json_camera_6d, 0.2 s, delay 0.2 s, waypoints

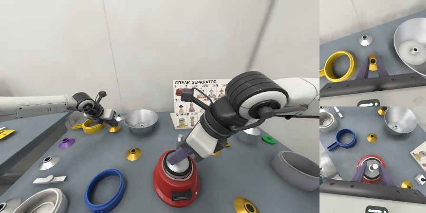R 54 152 343, -36 66 66, 60 -37 70, 46. L -276 103 639, 7 46 89, 99 6 -11, 25. Base. Camera 1207, 0 -89 -46
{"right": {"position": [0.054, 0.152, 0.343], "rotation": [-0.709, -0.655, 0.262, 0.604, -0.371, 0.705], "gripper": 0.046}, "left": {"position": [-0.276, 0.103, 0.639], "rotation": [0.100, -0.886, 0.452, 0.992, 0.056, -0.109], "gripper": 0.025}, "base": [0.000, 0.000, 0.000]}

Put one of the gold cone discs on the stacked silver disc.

{"right": {"position": [0.084, 0.135, 0.311], "rotation": [-0.708, -0.654, 0.267, 0.605, -0.366, 0.707], "gripper": 0.046}, "left": {"position": [-0.246, -0.003, 0.561], "rotation": [0.105, -0.887, 0.450, 0.992, 0.063, -0.107], "gripper": 0.015}, "base": [0.000, 0.000, 0.000]}
